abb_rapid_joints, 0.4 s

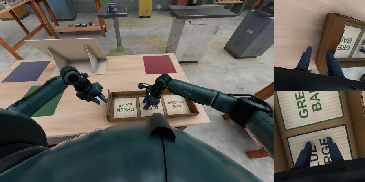R joints 59 19 -85 83 -104 66 -43, 431 20 17, -8 34 -94, 97 24 0, 36. L joints 9 54 -19 119 67 -87 -130, 367 255 86, 8 -31 -95, 23 -92 32, 34. Torso joints 483. Base. Head 10 52. Camera 102 13 564, 61 11 -79, 17 -98 0
T_ROB_R: MoveAbsJ [59.1,18.8,-84.9,82.8,-104.5,65.9,-43.2], vmax, fine, tool0;
T_ROB_R: g_MoveTo 36.2;
T_ROB_L: MoveAbsJ [9.1,53.7,-18.7,119.4,67.1,-87.0,-130.0], vmax, fine, tool0;
T_ROB_L: g_MoveTo 34.4;
Set_torso [483.3];
Set_base [0.0,0.0,0.0];
Set_head [10.0,52.0];

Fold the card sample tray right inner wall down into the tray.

T_ROB_R: MoveAbsJ [58.5,18.5,-85.3,81.9,-104.8,65.3,-43.7], vmax, fine, tool0;
T_ROB_L: MoveAbsJ [16.9,48.6,-26.3,119.2,60.8,-93.9,-124.3], vmax, fine, tool0;
T_ROB_L: g_MoveTo 34.6;
Set_base [0.1,0.0,0.0];
Set_head [9.9,51.9];
